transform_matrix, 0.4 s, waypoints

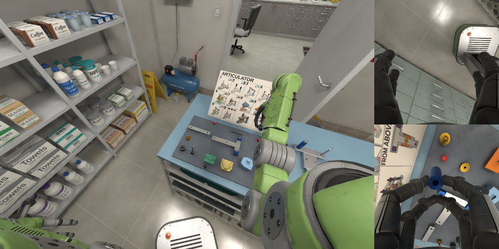R 500 -481 136, 0 0 -100, -99 17 0, 13, tips 19 -16 145, 18 14 145, -18 5 145, -18 -4 145. L 202 462 87, 0 0 -100, 0 -100 0, 126, tips 18 74 147, 18 -74 147, -18 -74 147, -18 74 147. Base. Head -10 50. Camera 108 -14 701, 63 -11 -77, -17 -98 0
right matrix: -0.169 -0.986 0.002 0.500 -0.986 0.169 -0.004 -0.481 0.004 -0.002 -1.000 0.136; gripper: 0.013; thumb: 0.019 -0.016 0.145; index: 0.018 0.014 0.145; middle: -0.018 0.005 0.145; ring: -0.018 -0.004 0.145
left matrix: 1.000 0.000 -0.002 0.202 0.000 -1.000 -0.001 0.462 -0.002 0.001 -1.000 0.087; gripper: 0.126; thumb: 0.018 0.074 0.147; index: 0.018 -0.074 0.147; middle: -0.018 -0.074 0.147; ring: -0.018 0.074 0.147
base: 0.000 0.000 0.000
head: -0.174 0.877

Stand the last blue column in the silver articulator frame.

right matrix: -0.134 -0.991 -0.002 0.423 -0.991 0.134 -0.011 -0.614 0.012 0.001 -1.000 0.149; gripper: 0.000; thumb: 0.019 0.014 0.129; index: 0.018 -0.027 0.118; middle: -0.018 -0.034 0.115; ring: -0.018 0.034 0.114
left matrix: 1.000 0.000 -0.002 0.202 0.000 -1.000 0.000 0.462 -0.002 0.000 -1.000 0.087
